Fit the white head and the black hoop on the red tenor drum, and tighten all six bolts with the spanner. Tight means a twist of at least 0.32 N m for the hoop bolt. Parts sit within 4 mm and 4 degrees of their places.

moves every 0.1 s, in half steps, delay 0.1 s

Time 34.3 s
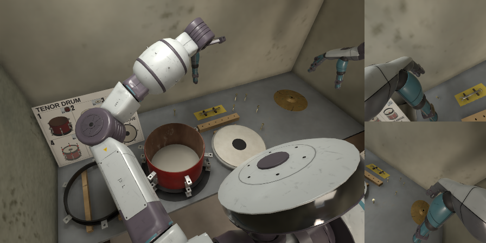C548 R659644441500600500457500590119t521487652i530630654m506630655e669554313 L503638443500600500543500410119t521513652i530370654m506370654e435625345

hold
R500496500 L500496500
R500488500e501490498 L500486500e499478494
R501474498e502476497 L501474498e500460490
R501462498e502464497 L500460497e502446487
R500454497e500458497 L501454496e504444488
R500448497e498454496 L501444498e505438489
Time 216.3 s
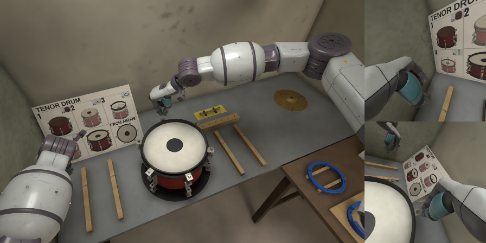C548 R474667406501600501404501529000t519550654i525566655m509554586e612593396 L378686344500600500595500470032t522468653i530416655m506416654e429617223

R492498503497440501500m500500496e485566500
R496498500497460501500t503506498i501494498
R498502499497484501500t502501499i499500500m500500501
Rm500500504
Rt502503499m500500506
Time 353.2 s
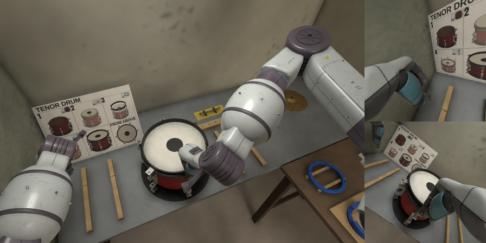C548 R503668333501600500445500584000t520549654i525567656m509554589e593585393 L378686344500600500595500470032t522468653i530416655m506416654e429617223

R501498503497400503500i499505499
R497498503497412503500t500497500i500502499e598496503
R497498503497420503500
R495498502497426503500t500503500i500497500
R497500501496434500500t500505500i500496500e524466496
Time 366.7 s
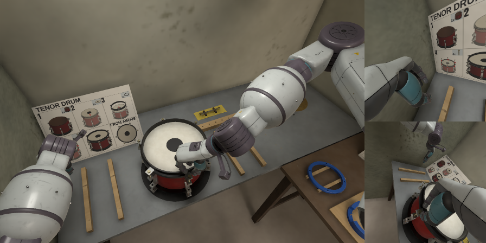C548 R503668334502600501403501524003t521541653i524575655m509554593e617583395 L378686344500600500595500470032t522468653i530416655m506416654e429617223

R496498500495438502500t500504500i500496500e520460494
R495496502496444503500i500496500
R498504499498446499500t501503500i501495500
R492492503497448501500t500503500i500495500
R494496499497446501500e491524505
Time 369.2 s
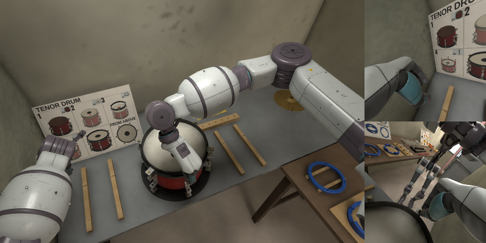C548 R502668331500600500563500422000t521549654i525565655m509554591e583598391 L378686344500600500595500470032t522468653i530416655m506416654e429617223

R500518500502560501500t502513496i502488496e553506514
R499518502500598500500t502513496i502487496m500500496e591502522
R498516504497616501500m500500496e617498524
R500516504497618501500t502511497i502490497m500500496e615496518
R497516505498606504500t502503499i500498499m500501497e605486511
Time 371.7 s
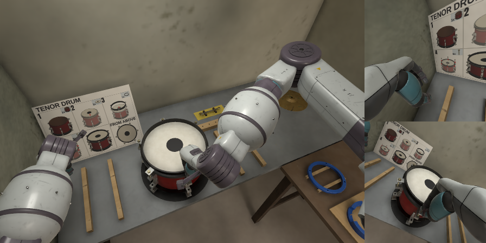C548 R503671334498600498475502597000t519550653i525564655m509554585e587598392 L378686344500600500595500470032t522468653i530416655m506416654e429617223

R500496500504548495500t503508498i501494498e445470481
R499488502503500497500t503509498i501493498m500500499e483430490
R499486502501456498500t503510497i501492497m500500498e522428501
R501486503501430498500t503511497i501491497m500500497e555446515
R503492503500414500500t503509497i502492497m500500498e586466524
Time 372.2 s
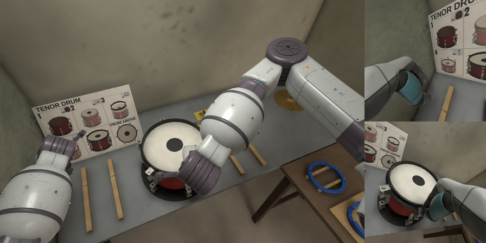C548 R503669334499600500501500600000t519550653i525564655m509555584e577591389 L378686344500600500595500470032t522468653i530416655m506416654e429617223

R501496503500398500500t502502499i500499499m500500503e615476532
R500496504499390502500t502494500i499508500m500500508e639484529
R501496503499390502500t502491500i498511500
R501496503498396504500m500500507e635496514
R499498502497406503500
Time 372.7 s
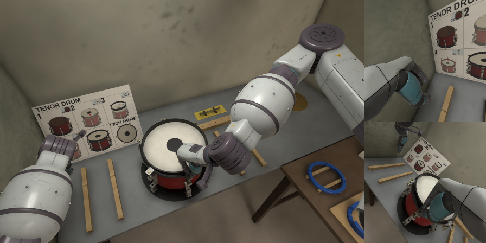C548 R503668334502600501423501564000t521546653i524570655m509554589e604585395 L378686344500600500595500470032t522468653i530416655m506416654e429617223

R497496503497416503500
R495498502497422503500t500501500i500499500e559484497
R495498502497430503500t500505500i501495500
R495496502497438501500e514462493
R497500501496444500500i501495500
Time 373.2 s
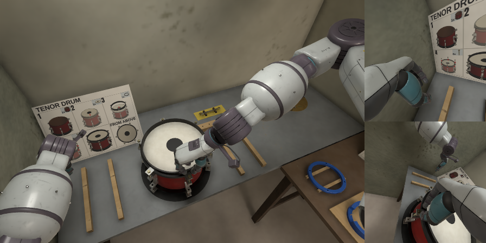C548 R503668334501600501400501495001t522543653i524574655m509554593e622580395 L378686344500600500595500470032t522468653i530416655m506416654e429617223

R495498502497446501500t500504500i501495500e495474496
R495496502497448501500i500495500
R494496499497446501500t499503500i500495500e492540507
R495500497498444499500t500504500e493574515
R496500498498442499500t500502499i501496499m500500499
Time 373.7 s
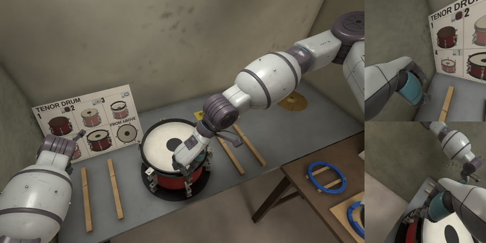C548 R502667334500600501414500448000t522548653i525567655m509554593e621578395 L378686344500600500595500470032t522468653i530416655m506416654e429617223

R496498498498442499500t501507498i502492497m500500497
R495500496498432499500t501511496i502487496m500499496
R494500493500420500500t501513496i502487496m500499496e436538501
R494498493501408498500m500500496e411530496
R495498491501394498500t501511497i501490497m500500496e392524490
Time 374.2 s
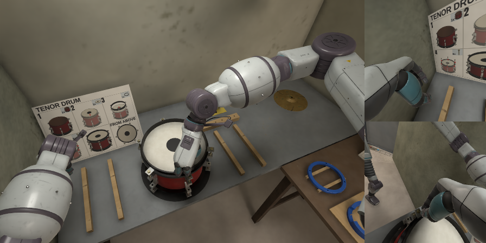C548 R501667334499600500458500409000t521549653i525564655m509554589e613592396 L378686344500600500595500470032t522468653i530416655m506416654e429617223

R497500488499384497500t501510497i501491497m500500496e374518481
R498496486499378497500t501508498i501493498m500500496e369506472
R500498485502388496500t500505499i500499499m500501498e382500469
R500498491503430497500t501506499i501498499m500501502
Rt501504499i500500501m500500505
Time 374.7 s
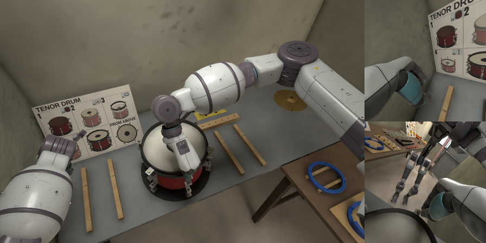C548 R501667331499600499553500415000t521548654i525564655m509554583e585596392 L378686344500600500595500470032t522468653i530416655m506416654e429617223

Rt501504499i500501500m500500506
R502498501501500498500m500500505
Rt501515495i502486495m500500499
R503508503m500500496
R513520510
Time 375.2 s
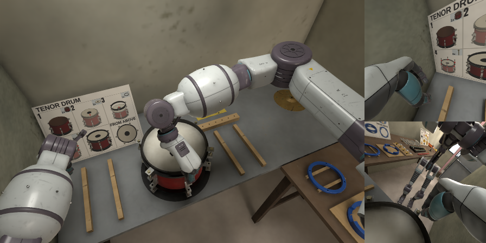C548 R501666331500600500562500422000t521550653i525566655m509554590e581596390 L378686344500600500595500470032t522468653i530416655m506416654e429617223

R516530512500504500500t502513496m500500496
R511532510500508500500m500500496
R503524504500534500500m500500496e531508510
R500516500500578500500t502512496i502488496m500500496e569502519
R499516502500610500500m500501497e605502525
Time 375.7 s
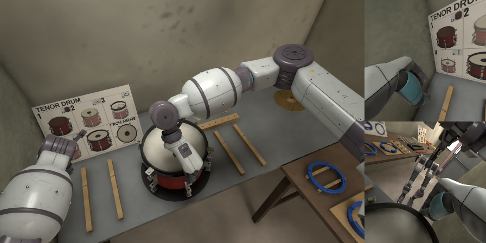C548 R503671333500600500554500416000t520551653i525565655m509554583e586599392 L378686344500600500595500470032t522468653i530416655m506416654e429617223

R498516504499620502500t502512496e618498522
R498516504498614504500t502511497i502490497e612492515
R498516504497600503500e600484509
R498516504497590503500t502509497i501491497m500500501e582476503
R498516504498578504500t501501500i499500500m500499504e560470499
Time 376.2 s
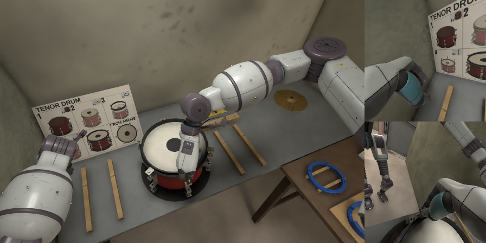C548 R503671332501600501461501408000t520551653i525565655m509555580e611594396 L378686344500600500595500470032t522468653i530416655m506416654e429617223

R498516504498566504500m500499508e543470498
R500516504499558502500i500501500m500499509
R500516504499556502500t501504499i500499500m500500507
R498516504500556500500t502508498i501493498e520496500
R500516504500556500500t502510497i501490497m500500498
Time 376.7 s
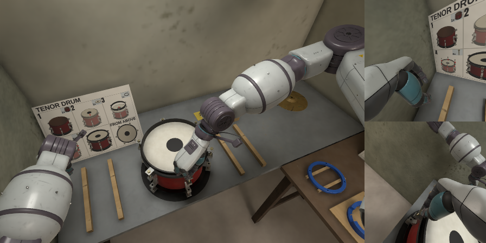C548 R503671333501600500416500447000t520550654i525565655m509554589e621585396 L378686344500600500595500470032t522468653i530416655m506416654e429617223

R500518504502558501500t502509497i501492497m500500496
R500518504502558501500t501502500i500501500m500500497
R500516504502560501500i500501500m500500501
R500516504500570500500m500500504e476532504
R500516504502580501500m500500505e455530506
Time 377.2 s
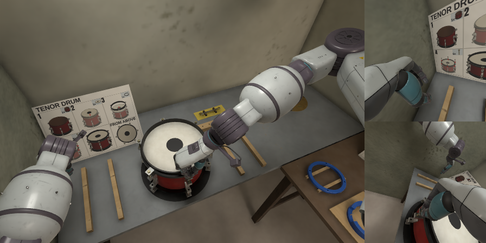C548 R503671333501600499401501490000t520549654i525564655m509554587e623589396 L378686344500600500595500470032t522468653i530416655m506416654e429617223

R500516504502586501500e429528500
R500516504503596499500e402524497
R501516503503604499500e377522489
R502516501503612497500m499500501e360526483
R500516500502616496500e354536472
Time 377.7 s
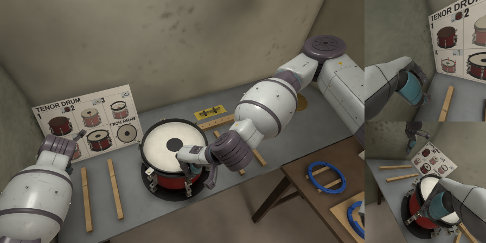C548 R503671334499600498428501569000t520549654i525564655m509554592e605594396 L378685344500600500595500470032t522468653i530416655m506416654e429617223

R500516500503614497500e367544469
R500516500504608495500e384540466
R500506500504576495500e416502472
R498490499m500500498e454456481
R500486500503484497500m500500499e494426493
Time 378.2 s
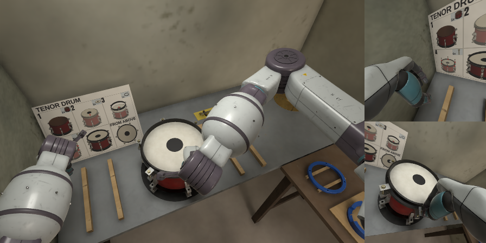C548 R503671334498600499511501599000t518549654i525563655m508554593e577600389 L378686344500600500595500470032t522468653i530416655m506416654e429617223

R499486502501446498500t503503499e534430507
R502490501501426498500m500500501e560452517
R503494503500410500500t503502499i500503501e592470525
R500494504499394502500t503498499i499508501
R501496503497388501500t502494499i498511500e642488526
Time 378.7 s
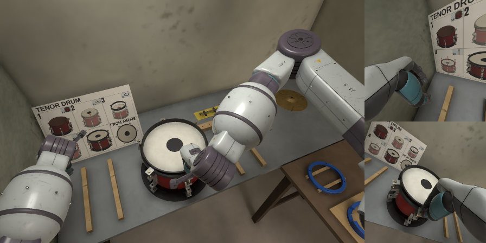C548 R503669334501600500466500594000t519548654i525563655m508554592e586586391 L378686344500600500595500470032t522468653i530416655m506416654e429617223

R501496503499392502500t502493499i498511500
R500496504498400504500i498512500e626496510
R499500502497410503500t500497500i499506499
R497498503497418503500e581492502
R497500503495424502500t500502501i501497500 Le500502500
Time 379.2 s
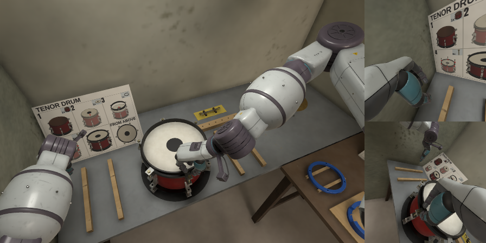C548 R503668334501600501405501530004t521541653i523577655m508554592e616584395 L378686344500600500595500470032t522468653i530416655m506416654e429617223

R495498502495432502500t500505500
R493492501496440503500t500506500i500497501e508458493
R498504499497446501500t500506500i500494500
R495498502497448501500t500505500i500494500
R493494501498446499500t500505500i501493500e492512503
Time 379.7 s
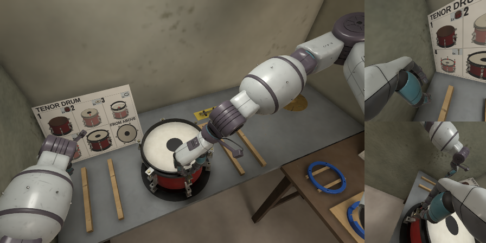C548 R503668334501600501403501476000t521545653i524574655m508554592e622576394 L378686344500600500595500470032t522468653i530416655m506416654e429618223

R495498497498444499500t500501499i501496499e495552511
R496500498497442501500t500505498i501493498m500500499e488574512
R496500498497442501500t501510497i502489496m501500496
R497502497498438499500t501514496i502487496
R491494496500426500500m500500496e446532502
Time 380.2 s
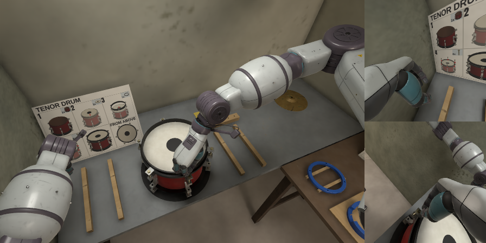C548 R502668334500600500430500429000t521550653i525566655m508554591e619588396 L378687344500600500595500470032t522468653i530416655m506416654e429618223

R494500493501416498500m500500496
R495498491499404497500m500500496
R496500489500390496500m500500496e382524487
R497498488501382498500m500500496e371508478
R498496486501378498500m500500496e370498471
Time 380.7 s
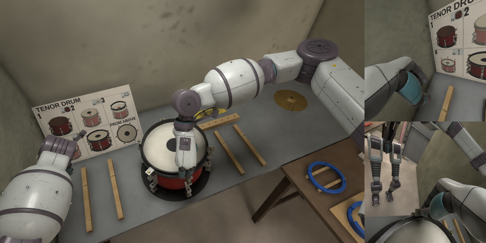C548 R501667333499600500491500400000t521551653i525566655m509554585e600596395 L378686344500600500595500470032t522468653i530416655m506416654e429617223

R501496487502404496500m500500496e398496472
R502500492504450495500m500501497
R503498499504486497500m500501498
hold
Rm500501499
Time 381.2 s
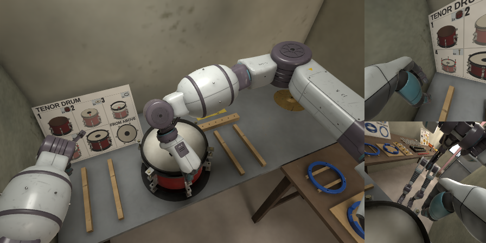C548 R501666331499600500562500422000t521551653i525566655m509555579e581596390 L378686344500600500595500470032t522468653i530416655m506416654e429618223

hold
hold
R498500499
R498500499
hold
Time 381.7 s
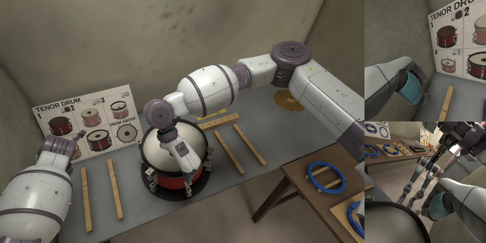C548 R501667331500600500562500422000t521551653i525566655m509556578e581596390 L378686344500600500595500470032t522468653i530416655m506416654e429618223

hold
hold
R510514507
R516528512
R515534511500506500500
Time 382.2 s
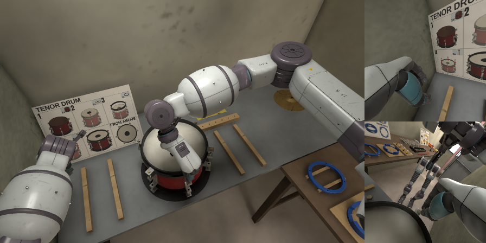C548 R502668331500600500562500422000t521551653i525566655m509556578e581597391 L378686344500600500595500470032t522468653i530416655m506416654e429618223

R505528504500518500500
R500518500500556500500e547504513
R500516500500594500500e589500522
R499516502500616500500e613500524
R498516504499618502500e617494519
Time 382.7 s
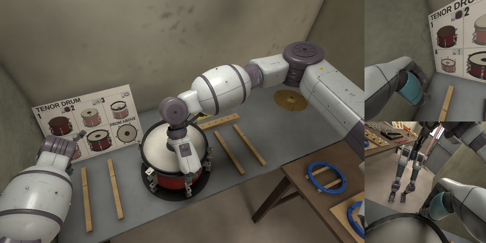C548 R503671332501600501529501404000t521551653i525565655m509556578e593598394 L378686344500600500595500470032t522468653i530416655m506416654e429618223

R498516504497608503500e607488512
R498516504497596503500e588480506
R498516504498584504500e570472502
R498516504498572504500e555470499
R498516504498562504500e537470497
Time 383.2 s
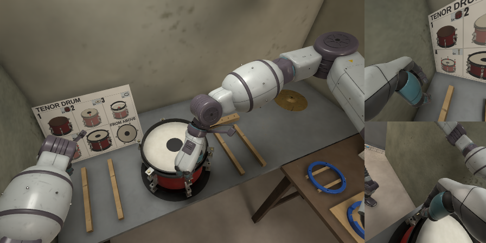C548 R503671332501600501436501423000t521551653i525565655m509556578e616591396 L378686344500600500595500470032t522468653i530416655m506416654e429618223

R498516504499556502500e523478498
R501516503500556500500e522494499
R500516504500556500500
R500516504499558502500
R501516503499558502500
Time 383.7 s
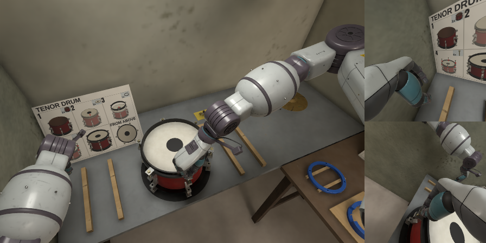C548 R503671333501600500407501464000t521551653i525565655m509556578e622586396 L378685344500600500595500470032t522468653i530416655m506416654e429617223

R500516504502558501500
R498516504502564501500e480530504
R498516504502576501500e464530505
R501516503502582501500e446528503
R500516504503592499500e413530497
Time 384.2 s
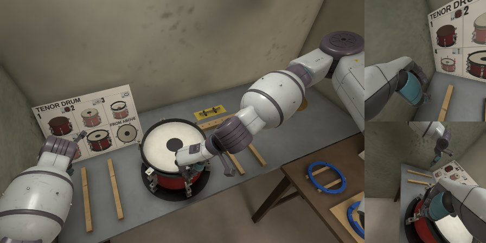C548 R503671333500600499403500523000t520552653i525566655m509556578e620591396 L378686344500600500595500470032t522468653i530416655m506416654e429618223

R501516503501602498500e383526490
R499516502501612498500e362526484
R499516502504618497500e354532478
R502516501504616495500e360542470
R500516500504612495500e378546468
